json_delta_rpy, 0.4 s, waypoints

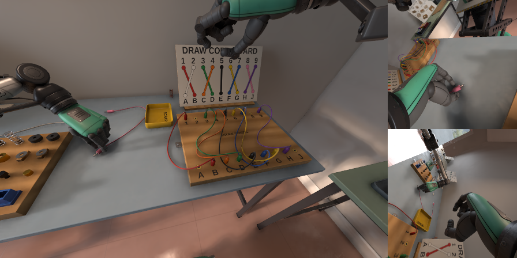R 502 -118 1101, 54 28 -79, -1 95 32, 13, tips 17 27 107, 17 67 107, 7 44 74, -10 40 66, -21 39 60. L 525 211 822, 1 0 -100, 50 86 1, 11, tips 15 -28 125, 15 -63 126, 6 -45 64, -10 -42 57, -22 -41 52. Base. Camera 214 -18 1165, 71 -18 -69, -19 -98 6

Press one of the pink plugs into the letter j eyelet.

{"right": {"position": {"x": -2.0, "y": 81.5, "z": 0.7}, "rotation": {"roll": 0.2, "pitch": -0.2, "yaw": 0.0}, "thumb": {"thumb_x": 0.0, "thumb_y": -0.6, "thumb_z": -0.2}, "index": {"index_x": 0.1, "index_y": 0.2, "index_z": 0.0}, "middle": {"middle_x": 0.0, "middle_y": -0.8, "middle_z": -0.7}, "ring": {"ring_x": 0.0, "ring_y": 0.0, "ring_z": -0.2}, "little": {"little_x": -0.2, "little_y": 0.1, "little_z": -0.2}}, "left": {"position": {"x": 14.7, "y": 3.3, "z": 36.3}, "rotation": {"roll": -0.5, "pitch": 0.1, "yaw": 8.1}, "grip": 0.13, "thumb": {"thumb_x": 0.0, "thumb_y": 1.0, "thumb_z": 0.0}, "index": {"index_x": -1.0, "index_y": -3.0, "index_z": 0.0}, "middle": {"middle_x": 0.1, "middle_y": 1.8, "middle_z": 9.7}, "ring": {"ring_x": 0.1, "ring_y": 1.2, "ring_z": 5.9}, "little": {"little_x": 1.6, "little_y": 2.3, "little_z": 6.2}}}
